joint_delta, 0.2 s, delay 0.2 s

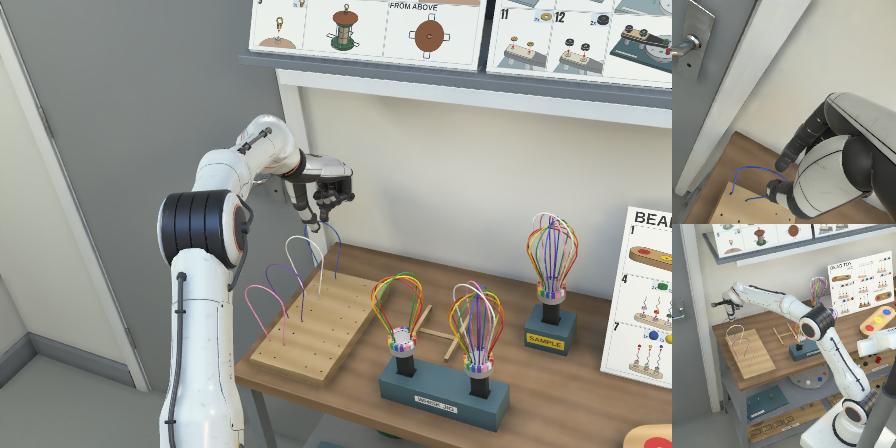R joints -4 39 71 -39 46 33, 843 14 155, 0 0 -100, 91 -42 0, 2, tips 21 49 177, 23 83 178, 9 62 105, -14 57 94, -30 56 85. Torso joints 556. Base. Camera -477 -362 1098, 79 21 -57, 15 -98 -14

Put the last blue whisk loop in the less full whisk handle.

R500500500500500500498t500507500i500493501m500500500r500500500l500500499 B500500500
